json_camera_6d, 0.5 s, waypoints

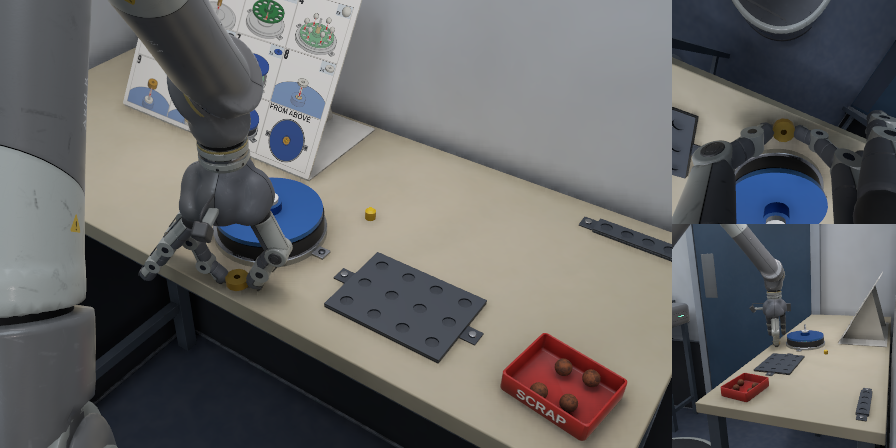R -130 63 1023, 0 79 62, -97 -15 20, 25, tips 0 -26 175, 30 112 168, 0 23 177, -30 112 167. Camera 701, 0 -79 -61
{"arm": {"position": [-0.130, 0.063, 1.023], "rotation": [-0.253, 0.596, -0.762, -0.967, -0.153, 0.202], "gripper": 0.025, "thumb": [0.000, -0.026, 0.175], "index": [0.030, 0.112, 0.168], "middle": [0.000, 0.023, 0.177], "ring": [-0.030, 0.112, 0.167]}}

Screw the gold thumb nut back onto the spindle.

{"arm": {"position": [-0.129, 0.058, 1.020], "rotation": [-0.253, 0.596, -0.762, -0.967, -0.153, 0.202], "gripper": 0.011, "thumb": [0.000, -0.013, 0.171], "index": [0.030, 0.102, 0.173], "middle": [0.000, 0.002, 0.170], "ring": [-0.030, 0.100, 0.174]}}
